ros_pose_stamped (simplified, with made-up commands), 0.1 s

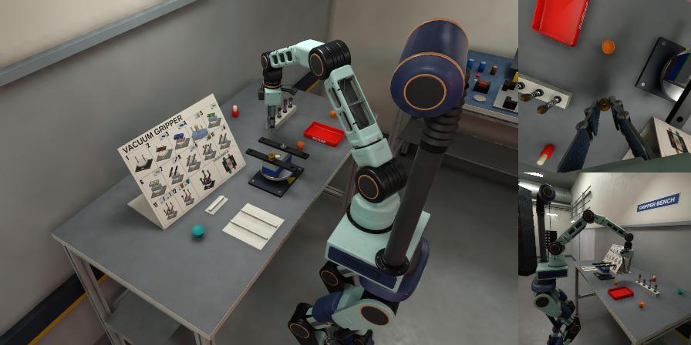R 548 -259 944, 1 0 -100, -62 79 -1, 23. Base. Camera -143 887 1857, 41 -63 -65, -84 -55 0
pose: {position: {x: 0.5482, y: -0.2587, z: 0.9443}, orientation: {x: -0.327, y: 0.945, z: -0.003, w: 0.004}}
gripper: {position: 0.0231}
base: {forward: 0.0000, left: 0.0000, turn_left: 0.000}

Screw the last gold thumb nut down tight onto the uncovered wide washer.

pose: {position: {x: 0.5249, y: -0.2376, z: 0.9634}, orientation: {x: -0.460, y: 0.888, z: 0.001, w: 0.001}}
gripper: {position: 0.0002}
base: {forward: 0.0000, left: -0.0002, turn_left: 0.000}
